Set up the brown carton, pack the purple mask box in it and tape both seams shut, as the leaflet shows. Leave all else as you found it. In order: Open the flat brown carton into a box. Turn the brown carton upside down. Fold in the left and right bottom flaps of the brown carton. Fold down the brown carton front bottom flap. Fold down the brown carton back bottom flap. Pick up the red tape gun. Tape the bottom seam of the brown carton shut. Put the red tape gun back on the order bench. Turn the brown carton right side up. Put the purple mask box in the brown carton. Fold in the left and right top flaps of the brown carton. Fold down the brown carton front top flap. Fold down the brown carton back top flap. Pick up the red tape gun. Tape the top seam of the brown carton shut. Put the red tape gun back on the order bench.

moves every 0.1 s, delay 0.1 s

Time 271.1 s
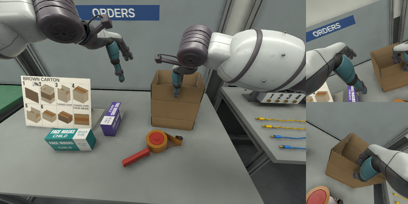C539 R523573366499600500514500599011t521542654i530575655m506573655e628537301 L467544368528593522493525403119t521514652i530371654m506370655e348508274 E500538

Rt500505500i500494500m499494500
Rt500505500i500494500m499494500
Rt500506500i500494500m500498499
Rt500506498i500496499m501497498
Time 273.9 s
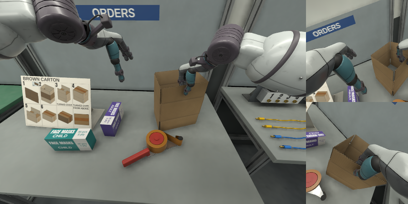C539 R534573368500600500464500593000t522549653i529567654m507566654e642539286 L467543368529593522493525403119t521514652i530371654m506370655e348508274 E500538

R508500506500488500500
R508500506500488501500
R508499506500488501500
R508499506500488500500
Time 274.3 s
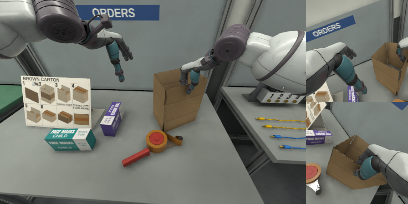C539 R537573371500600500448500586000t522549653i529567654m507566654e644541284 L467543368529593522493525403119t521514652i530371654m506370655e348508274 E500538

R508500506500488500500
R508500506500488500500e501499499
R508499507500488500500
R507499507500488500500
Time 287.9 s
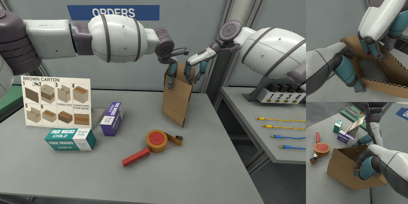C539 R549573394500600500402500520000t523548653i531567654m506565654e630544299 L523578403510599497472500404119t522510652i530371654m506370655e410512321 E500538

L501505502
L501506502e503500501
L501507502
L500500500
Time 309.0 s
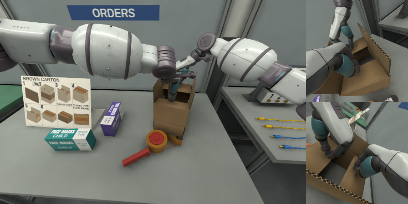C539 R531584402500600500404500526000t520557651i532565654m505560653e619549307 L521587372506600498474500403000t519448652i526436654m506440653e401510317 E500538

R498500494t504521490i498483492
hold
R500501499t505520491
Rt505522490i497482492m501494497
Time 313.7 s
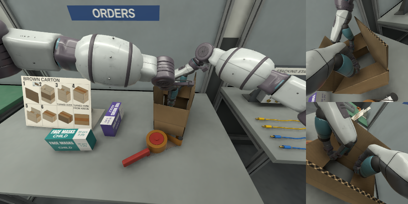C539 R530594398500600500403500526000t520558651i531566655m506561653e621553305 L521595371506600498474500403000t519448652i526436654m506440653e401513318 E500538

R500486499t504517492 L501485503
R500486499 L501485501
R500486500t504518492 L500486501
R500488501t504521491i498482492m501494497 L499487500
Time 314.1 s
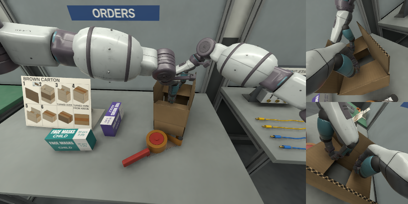C539 R530588398500600500404500526000t520558651i531566655m506561653e621551305 L521589372506600498474500403000t519448652i526436654m506440653e401511317 E500538

R501489503 L499486499e499490497
R501487503t504520491 L499483498
R500479502t503516493i497485494m500496498 L500477499
R500472501t503515493i497486494e498485503 L500472499e499485495
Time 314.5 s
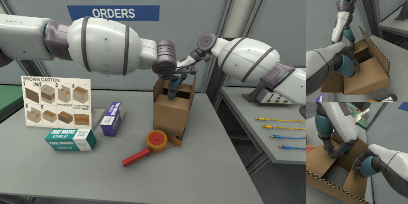C539 R530583399500600499403500526000t521558651i532566655m507561653e620549306 L520582371506600498474500403000t519448652i526436654m506440653e400507316 E500538

R500467500t503515494 L500467500
R500467499t503514494 L501467500
R499468499t503515494 L501468500e500484494
R499468500t503515494e497483503 L500469500
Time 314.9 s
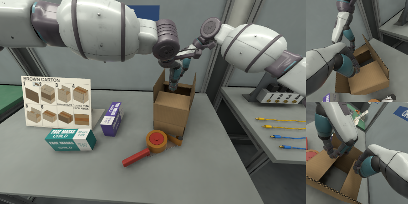C539 R530569399499600500403500526000t520558651i531566655m506561653e619543307 L521569371507600498474500403000t519448652i526436654m506440653e399501314 E500538

R500468499 L500469500
R500469499t503514494i498486494m500496498 L500470500
R500481499t503513495i498487495 L500480500
Rm500497498
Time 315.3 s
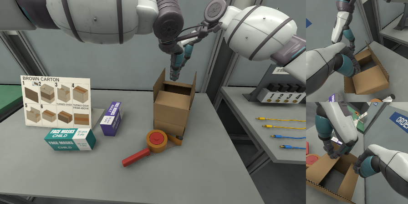C539 R530556398500600500403500526000t520558651i531566655m506561653e618536308 L521556371506600498474500403000t519448652i526436654m506440653e399494311 E500538

Rt503512495i498488495
Rt503510496i498489495
Rt503511496i498488495
Rt504514494i499486494m501496498
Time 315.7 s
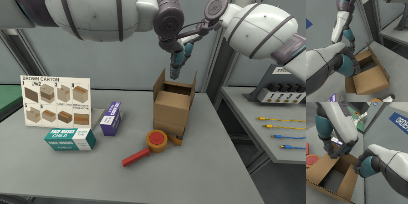C539 R530555398500600500403500526000t520558651i530567655m505561653e617535308 L521555371506600498474500403000t519448652i526436654m506440653e399494311 E500538

Rt504515493i499484494
Ri499485494
Rt504517492i498483493m501495497
Rt504520491i498482492m501494497
Rt505521490i498481491
Rt505522490m500493496
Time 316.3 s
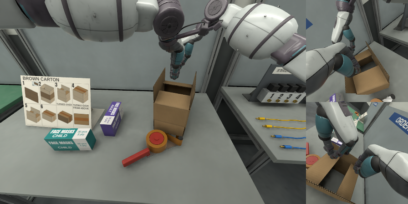C539 R530555398500600500403500526000t520558651i530567655m506561653e617535309 L521555371506600498474500403000t519448652i526436654m506440653e400494311 E500538

R500500501 L500500499500506500500e496500499
R499501502i501480491 L501501499501514500500
R499501503m502494497 L501501499501518500500
R499502503500501500500t506521491i501480492m502494497 L500502499500518500500
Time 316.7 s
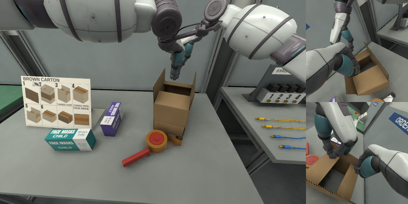C539 R530555399500600500403500526000t519558651i528567655m505561653e617535309 L521555371506600498468500405000t519448652i526436654m506440653e398495311 E500538

R500501503t505520491 L500501499500518500500e491511500
R500501502i497481492 L501501498501518500500
R500501501t503515494i496486494m500495498 L501500499501518500500
R499501501 L501501499500518500500
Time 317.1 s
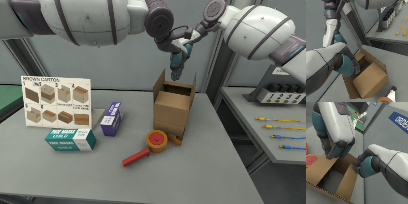C539 R530556400500600500404500527000t521559651i533566655m506562653e617535309 L521556370505600498444501417000t519448652i526436654m506440653e394500311 E500538

R499502502500501500500t503513495i499486494m500496498 L501502499500518500500
R499502503t503508497i499489496m500498499 L501501499501518500500e498513503
L501502498500518500500
R500501501 L502501498500518500500
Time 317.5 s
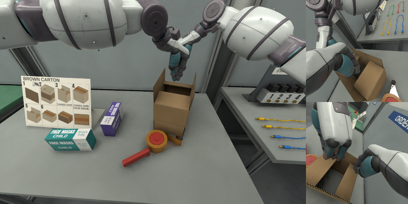C539 R529557401500600499404500528000t520558651i531567655m506562654e616536309 L522557370503600498422501437000t519448652i526436654m506440653e393506312 E500538

R500501501t503507497i498490496 L501502499500518500500
R499502502500501500500 L502501498500518500500e504513505
R499501502t503508497i498489496 L502502498500518500500
R499501501t503513495i499486494m501496498 L502501498501518500500
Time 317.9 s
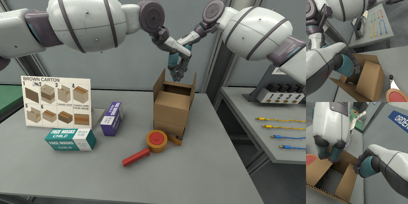C539 R529557401500600500404500528000t520558651i530567655m505562654e616536310 L522557369503600498408502460000t519448652i526436654m506440653e393513314 E500538

R499501502t504514495i499485494 L501502499501518500500
Rt503513495i499486494 L501501499500518501500
R499501502t503511495i498487495m501497498 L501502499500518501500e512510507
R500501502500501500500t503509496i498489495 L501502498500518501500
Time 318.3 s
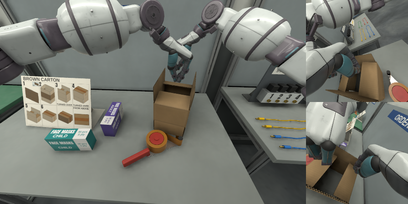C539 R529558402500600500404500529000t520558651i531567655m506562654e615536310 L523557368502600499401502486000t519448652i526436654m506440653e397519317 E500538

R500502501t503511496i498487495m500497498 L501501498500518501500
R500502501t504519492i499482492m500494497 L501501498500518501500
R500501502t504521490i499480491m500493496 L502501498501518500500
R500502502t504514494i499485494m501496498 L502503499501517501500e515506506
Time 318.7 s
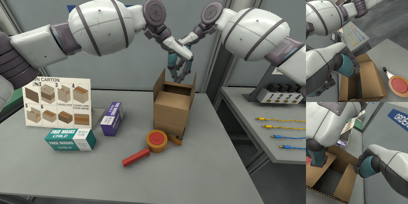C539 R529558403500600499404500530000t520558651i530567655m506562653e615536310 L523558367501600499401501513000t519448652i526436654m506440653e402524320 E500538

R499511500e502504499 L501512500500511501500
R499523498t504515493i498484493m501495497 L501523502
R499528497t504516493 L501528504
R498531496t504517493i498483493 L502530505500500500500e501514501
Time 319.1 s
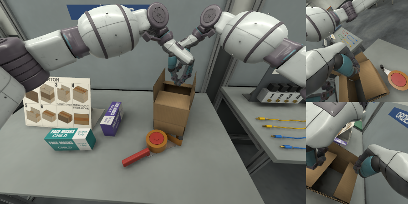C539 R528562403500600500404500530000t520559651i531567655m506562653e616538310 L524562367500600500404500529000t519448652i526436654m506440653e406527322 E500538

R499530496t504519492i499481492m501494497 L502529505
R500527496t504518492i499482492 L501528504
R501519497t504514494i499484494m501495498 L501520501
R500507500t503513495i497486494m500496498 L500507501
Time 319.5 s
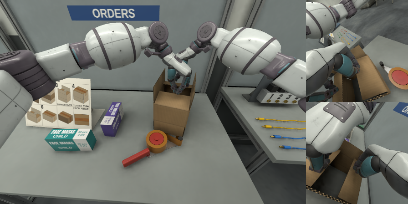C539 R528576401500600499404500530000t521559651i532567655m506562653e618545308 L524576369500600500404500529000t519448652i526436654m506440653e406535322 E500538

L500500500
Rt503510496i498487495
Rt503509496i499488495m501497498
R500501500
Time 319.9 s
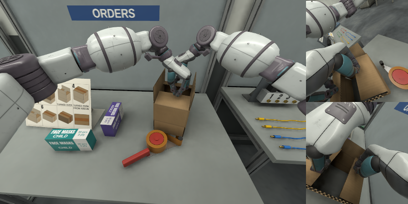C539 R528578401500600500404500530000t520559651i530567655m505562654e618546308 L524577370500600500404500529000t519448652i526436654m506440653e406536322 E500538

R500503500t503511496i499487495 L500503500
R500505500t504518492i498482492m501494497 L500505500
R500506500t504519491i498481492 L500506500
R500506500t504516493i498483493 L500506500e500499500
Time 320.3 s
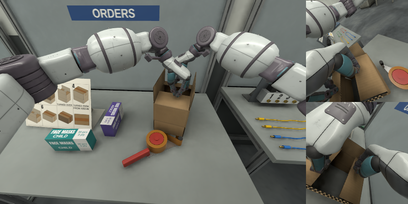C539 R528579401500600500404500530000t520559651i531567655m506562653e618546308 L524578369500600500404500529000t519448652i526436654m506440652e406536322 E500538

R500506499t504517493i499482493 L500506501
R500506498t504518492i499481492 L500505502
R499506498t504516493i499483493m500494497 L501506503
R499505498t503513495i498485494m500495498 L501505503
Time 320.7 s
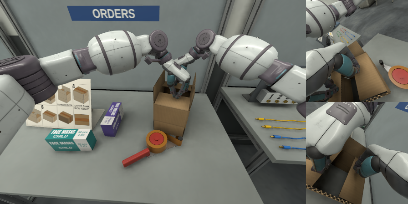C539 R528581401500600500404500530000t520559651i531567655m506562654e618548308 L524581370500600500404500529000t519448652i526436654m506440652e406537323 E500538

R499505498 L501505502
R500505498t503511496i498486495m500496498 L500506501
R499505499t503507497i499489496m500498498 L501506501
R499505499t503506498i499490496 L501506502
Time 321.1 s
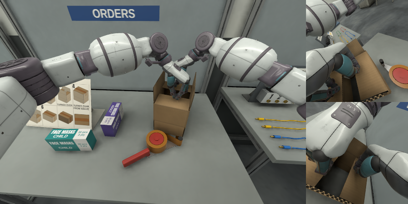C539 R527583400500600500404500530000t520558651i530567655m506562654e619549307 L525583371500600500404500529000t519448652i526436654m506440653e407538323 E500538

R499506499t503505498m501499499 L501506502
R500506499t503512495i499486494m501496498 L500507502
R500506498t504514494i499485494m501495498 L500507501
R500506498t504517493i499483493m501494497 L500506501
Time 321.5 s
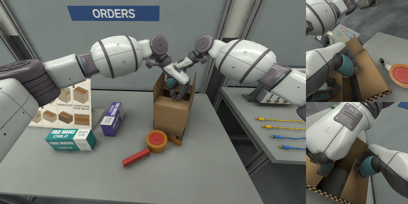C539 R527585399500600500404500530000t520558651i530568655m506562653e619550307 L525585371500600500404500529000t519448652i526436654m506440653e407540323 E500538

R500506499e503499499 L500506501
R500506499t504516493 L500507501e500500501
R500506499t504515493i499484493m500495497 L500507500
R500505500 L500505501
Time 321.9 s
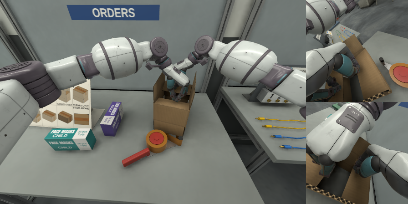C539 R527586399500600500404500530000t520559651i530567655m506562653e620549306 L525587371500600500404500529000t519448652i526436654m506440653e407540323 E500538

R500506500t504516493i499483493 L500507500
R500507501t505521490i499480491m501493496 L500507500
R500507501i498480491 L500507500
R500507501 L500507500
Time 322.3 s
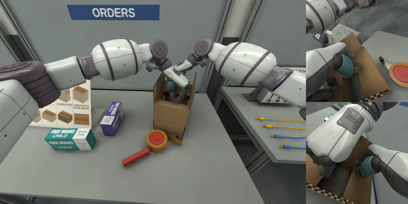C539 R527588398500600500404500530000t520559650i532567655m505561653e620550306 L525589371500600500404500529000t519448652i526436654m506440653e407541323 E500538

R501507500m501494497 L499507499
R501507500 L499507499
R501507501 L500507499
R500507502 L500506498
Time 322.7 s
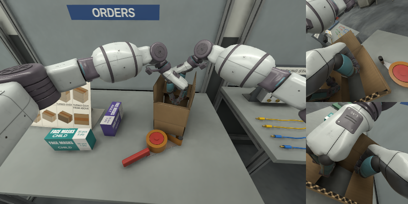C539 R527591398500600500404500530000t519559650i528568655m506562653e620551306 L525592371500600500404500529000t519448652i526436654m506440653e407542323 E500538

R500507502 L500506498
R500507502 L499507498
R501506502 L499507498
R501506502 L499507498
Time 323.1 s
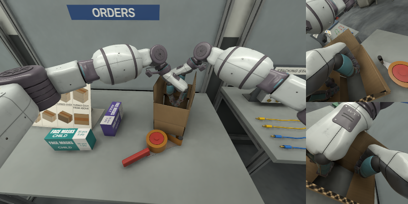C539 R527593399500600500404500530000t519559650i528568655m506562653e620552306 L525594370500600500404500529000t519448652i526436654m506440653e406544322 E500538

R501507503 L499506498
R501507503 L499506498
R501507503 L499506498
R501506504 L499506497
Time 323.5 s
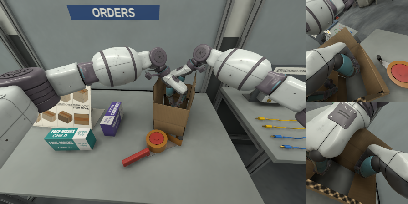C539 R527595400500600500404500530000t519559650i528568655m506562653e620553306 L524597369500600500404500529000t519448652i526436654m506440653e405545322 E500538

R501506504 L499505497
R501506504 L499505496
R501506504 L499505496e498498499
R501506504 L499505496
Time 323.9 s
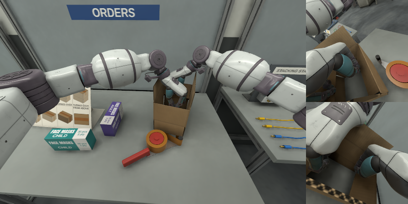C539 R528598401500600500404500530000t519559650i528568655m506562653e619555306 L524598368500600500404500529000t519448652i526436654m506440653e404546321 E500538

L499503498
hold
L500501500
hold
hold
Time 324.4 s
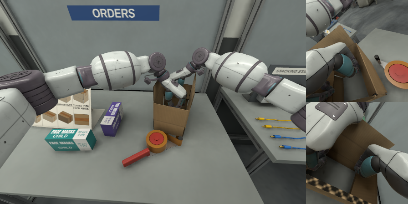C539 R528600402500600500404500530000t519559650i528568655m506562653e618555307 L523600367500600500404500529000t519448652i526436654m506440653e403546321 E500538

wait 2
R499493496 L502494505
R498486492 L504487510
R498480492 L504481511
R498480494 L503480508
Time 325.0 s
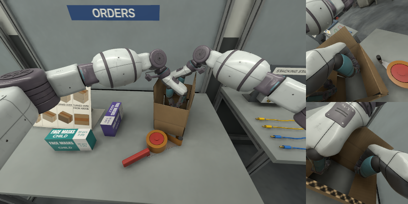C539 R527596400500600500404500530000t519559650i528568655m506562653e619554306 L524597369500600500404500529000t519448652i526436654m506440653e405545322 E500538

R499481497e502489500 L501480506
R500483499 L500481504
R501482502 L500481501e501487501
R500483503 L500481498
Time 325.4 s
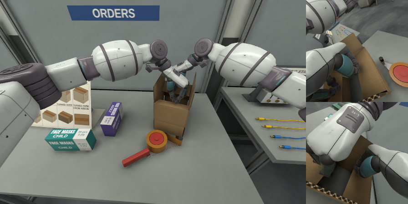C539 R527589399500600500404500530000t519559650i528568655m506562653e620550306 L525590372500600500404500529000t519448652i526436654m506440653e407542323 E500538

R501482505 L498479495
R502479506 L497477494
R503472504 L496471495e497484499
R504465500 L496467497
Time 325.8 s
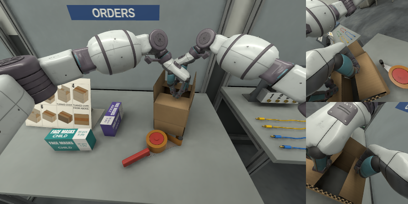C539 R528579401499600500404500530000t519559650i528568655m506562653e619547307 L524579369500600500404500529000t519448652i526436654m506440653e406537322 E500538

R504460498e501479500 L495464498
R504460497 L495465498
R504460498 L494465499e499479498
R506463497500501500500 L495466499
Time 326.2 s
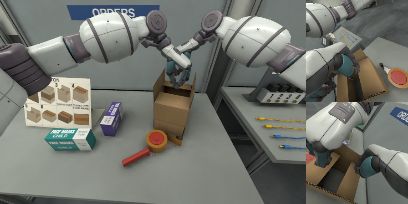C539 R530563400499600500404500530000t519559650i528568655m506562653e618539308 L522564369500600501404500529000t519448652i526436654m506440653e405530322 E500538

R517475491500502500500 L497478499
R529490484499504500500 L499494499
R537496482500505500500
R537496481500505500500e531499474
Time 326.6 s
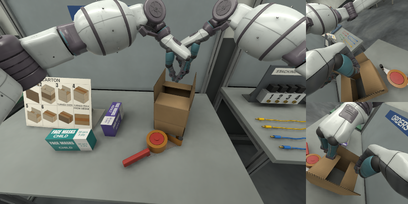C539 R538554395500600500406500534000t519559650i528568655m506562653e623536305 L521557368500600500404500529000t519448652i526436654m506440653e405525321 E500538

R536496480500505500500
R534496479499505500500
R530499473499506500500
R526505467499507500500e531501464 L500500500
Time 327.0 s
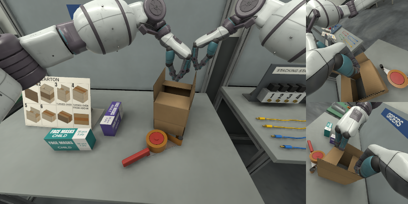C539 R553551386500600500409500541000t519559650i528568655m506562653e636535293 L521556368500600500404500529000t519448652i526436654m506440653e405524321 E500538

R526507463499508500500
R526505463500508500500
R526506463500509500500
R523506465499508500500
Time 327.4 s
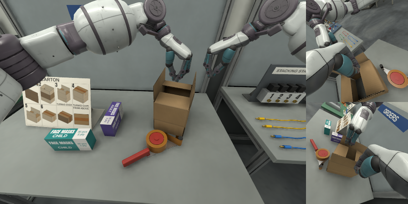C539 R563554373500600500413500550000t519559650i528568655m506562653e649536277 L521556368500600500404500529000t519448652i526436654m506440653e405525321 E500538

R514504478499505501500
hold
R499500501499500500500
hold
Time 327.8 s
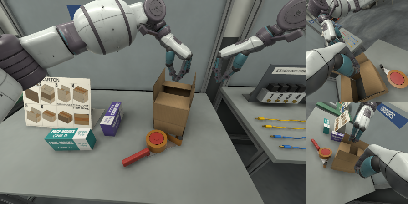C539 R569556364499600500418499557000t519559650i528568655m506562653e656537265 L521556368500600500404500529000t519448652i526436654m506440653e405525321 E500538

hold
hold
R501499499 L501499499
R501499499
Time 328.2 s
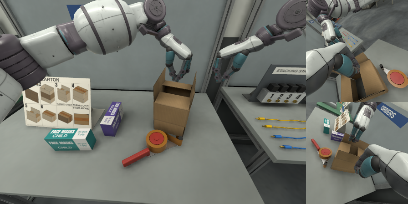C539 R569556364499600500418500557000t519559650i528568655m506562653e656537266 L521556368500600500404500529000t519448652i526436654m506440653e405525321 E500538

L500500500
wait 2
Lt504482493i502513495m501504498
Lt500503502i502489502m500491502
Lt501544504i501450500m497448505
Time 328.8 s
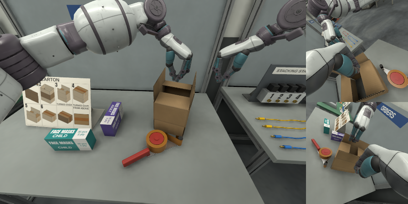C539 R569555363499600500418500557000t519559650i528568655m506562653e656537266 L521556368500600500404500529000t519448652i526436654m506440653e405524321 E500538

Lt502581491i502414484m498417491
Lt500581482i502420475m500416478
Lt499551480m502450478
Lt499527482i501485488m502481487
